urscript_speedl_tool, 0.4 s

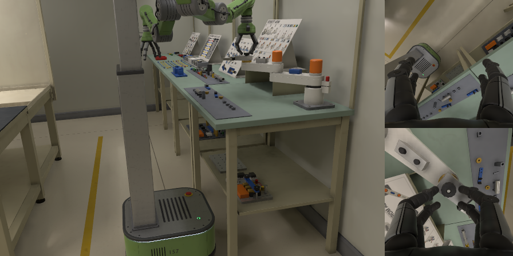R 280 176 1846, 0 100 0, -100 0 2, 37, tips 18 -27 147, 18 27 146, -18 27 146, -18 -26 147. L -266 204 2098, 0 100 0, 52 0 85, 126, tips 18 74 147, 18 -74 147, -18 -74 147, -18 74 147. Base. Camera 1196, -1 30 95, 100 4 0

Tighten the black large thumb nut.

speedl(in_tool([0.014, 0.032, 0.002, 0.02, -0.01, -2.15]), a=5) # right
rq_move(179) # right
set_thumb([0.000, 0.000, 0.000]) # right
set_index([0.000, 0.000, 0.000]) # right
set_middle([0.000, 0.000, 0.000]) # right
set_ring([0.000, 0.000, 0.000]) # right
speedl(in_tool([0.000, 0.000, 0.000, 0.00, 0.00, 0.00]), a=5) # left
rq_move(0) # left
set_thumb([0.000, 0.000, 0.000]) # left
set_index([0.000, 0.000, 0.000]) # left
set_middle([0.000, 0.000, 0.000]) # left
set_ring([0.000, 0.000, 0.000]) # left
set_base([0.000, 0.000, 0.000])
